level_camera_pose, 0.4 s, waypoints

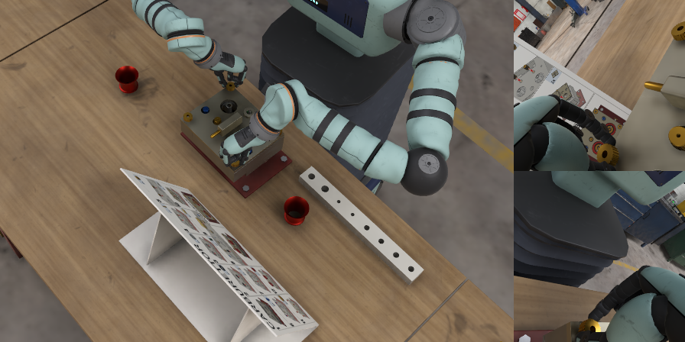R 15 1215 940, 0 100 0, 100 0 5, 6, tips 14 26 105, 14 51 105, 5 37 53. L 29 1218 738, 0 100 0, 91 0 42, 3, tips 6 -28 105, 21 -51 105, 6 -38 58. Base. Camera 2143, 5 86 50, 100 -6 0
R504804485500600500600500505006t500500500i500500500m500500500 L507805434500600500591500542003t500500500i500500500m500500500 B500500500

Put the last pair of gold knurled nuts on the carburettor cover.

R504804485500600500600500505000t500509498i501492498 L507805434500600500591500542004t494501500i506499500m500500499
